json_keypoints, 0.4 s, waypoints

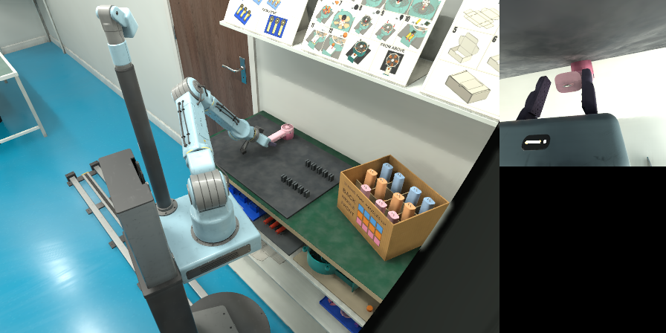R 500 439 48, 75 17 -65, -21 98 1, 52. Base. Camera -178 -881 1085, 32 71 -63, 89 -46 -7
{"arm": {"points": [410.3, 418.5, 125.4, 507.4, 403.4, 47.7, 492.0, 473.8, 48.2]}, "base": [0.0, 0.0, 0.000]}

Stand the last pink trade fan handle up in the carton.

{"arm": {"points": [410.0, 419.9, 125.8, 502.9, 423.5, 48.2, 496.3, 454.9, 48.4]}}
